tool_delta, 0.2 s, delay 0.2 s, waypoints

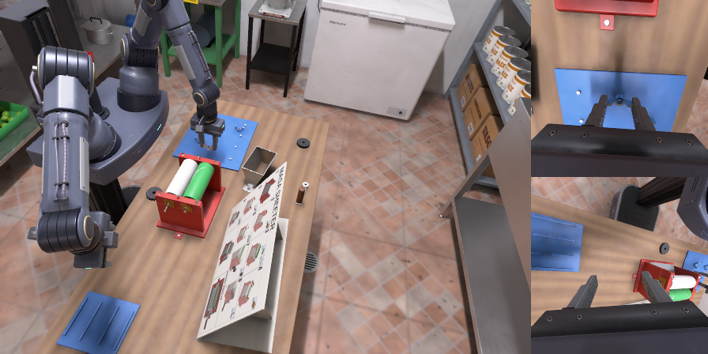R -306 728 427, -3 91 42, -7 -42 90, 72. L -137 878 952, 0 100 0, -96 0 26, 39. Base. Camera 933, 6 73 68, 100 -8 0

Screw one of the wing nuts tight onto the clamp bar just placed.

R500501500501500500500 L500500440500500500490 B500500500
